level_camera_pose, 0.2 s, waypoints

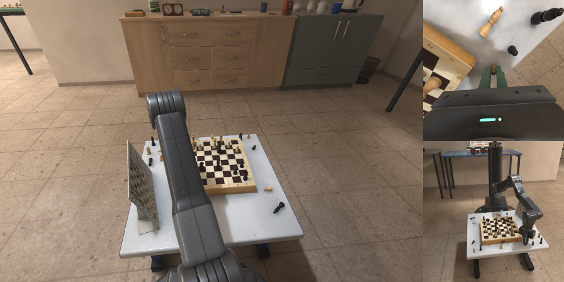R -175 648 849, 0 100 0, -77 0 64, 12. Base. Camera 1075, 0 61 79, 100 0 0
R456662462500600500423500564012 B500500500

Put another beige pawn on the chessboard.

R456662462500600500423500564006
